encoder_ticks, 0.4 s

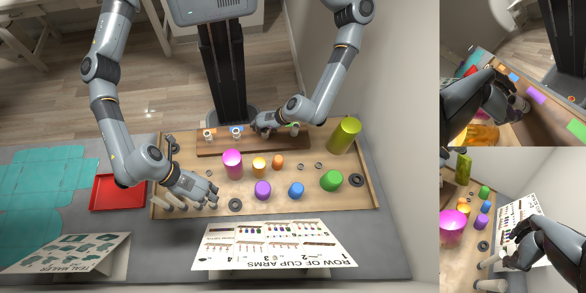R joints 50 41 -45 61 -91 58 132, 653 -106 260, 0 1 -100, 49 87 1, 40, tips 17 19 123, 26 75 125, 6 75 125, -13 40 67. L joints 22 53 -52 89 -85 63 88, 383 135 110, 0 1 -100, 35 94 0, 42, tips 16 -18 123, 26 -76 125, 6 -76 125, -13 -40 66. Torso joints 820. Base. Camera 848 23 948, -44 -9 -89, 9 99 -14
2618,2510,1539,2743,1013,2707,3554,40,17,19,123,26,75,125,6,75,125,-13,40,67,2298,2653,1455,3062,1077,2766,3044,42,16,-18,123,26,-76,125,6,-76,125,-13,-40,66,820,0,0,2048

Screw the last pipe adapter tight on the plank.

2617,2510,1539,2743,1013,2706,3553,40,17,18,123,26,74,125,6,75,124,-13,40,68,2119,2716,1564,3238,824,2475,3630,42,16,-17,123,26,-75,125,6,-76,125,-13,-40,66,820,0,0,2048
